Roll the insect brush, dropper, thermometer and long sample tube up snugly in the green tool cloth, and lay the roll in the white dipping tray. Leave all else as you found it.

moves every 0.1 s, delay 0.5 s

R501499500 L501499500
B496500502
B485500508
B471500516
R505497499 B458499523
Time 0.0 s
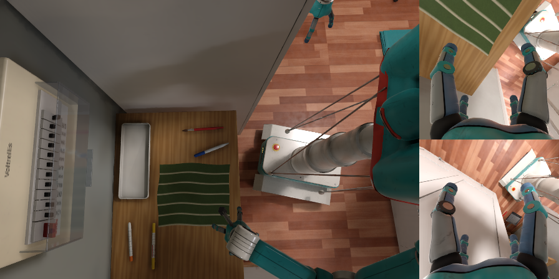C580 R592719392500600499479499402126t500427623i572500623m500572623r428500623e651656433 L522743214500600500521500598126t500573623i573500623m500427623r427500623e586688182

B448500528
R501498499 L502498499 B443500531
B442500536
B446501536
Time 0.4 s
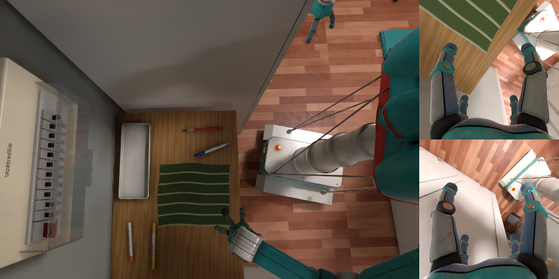C580 R594720391501600499480499402126t500427623i572500623m500572623r428500623e653656432 L526744212501600500520500598126t500573623i573500623m500427623r427500623e590688181

B453501533
L499499500 B464501531
L499499500 B479501524
hold
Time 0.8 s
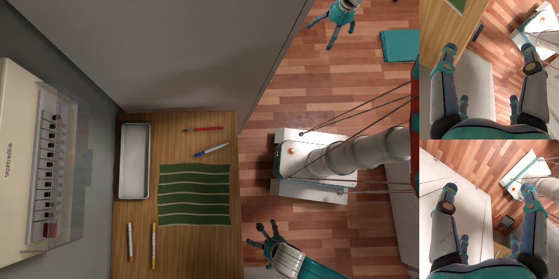C580 R610719384500600499486499401126t500427623i572500623m500572623r428500623e665656429 L555743201500600500514500599126t500573623i573500623m500427623r427500623e617688175

R496500501 L495500501
R498500501
hold
hold
